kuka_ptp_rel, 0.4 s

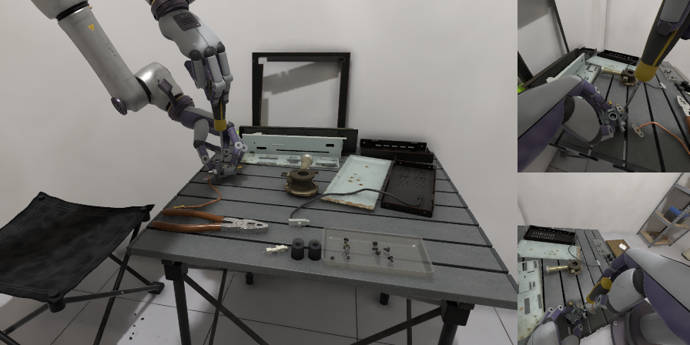R joints -27 88 41 130 -84 -26, 565 25 188, 23 2 -97, -21 -98 -6, 14, tips 13 35 136, 24 68 138, 5 63 137, -11 28 71. L joints 17 95 61 -112 -35 83, 602 62 23, -30 -55 -78, -88 48 0, 30, tips 17 -29 136, 24 -73 137, 5 -78 137, -11 -28 70. Camera 145 -487 320, 66 63 -40, 69 -72 -1

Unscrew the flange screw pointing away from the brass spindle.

R: PTP_REL {A1 0.09, A2 0.45, A3 -0.37, A4 -0.06, A5 0.11, A6 0.02}
R: GRIP(0.3)
L: GRIP(15.3)
L: SET_thumb({thumb_x 0.0, thumb_y 1.0, thumb_z 1.0})
L: SET_index({index_x 0.0, index_y -1.9, index_z 0.3})
L: SET_middle({middle_x 0.0, middle_y -0.9, middle_z -0.1})
